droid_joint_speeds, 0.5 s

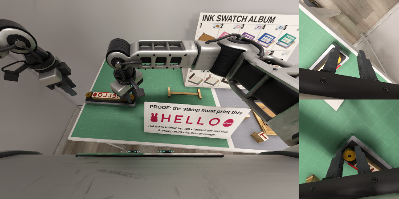R joints 77 2 -89 95 -103 92 44, 343 79 47, 0 0 -100, -76 65 0, 24. L joints 100 76 -107 119 -91 83 -21, 363 328 80, 0 0 -100, 90 44 0, 36. Torso joints 422. Base. Head 0 59. Camera 108 0 419, 52 0 -86, 0 -100 0

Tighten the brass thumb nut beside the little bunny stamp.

[0.02, 0.00, -0.02, 0.00, 0.02, -0.02, -0.25, 0.69, 0.00, 0.00, 0.00, 0.00, 0.00, 0.00, 0.00, 0.67, 0.000, 0.000, 0.000, 0.000, 0.00, 0.00]
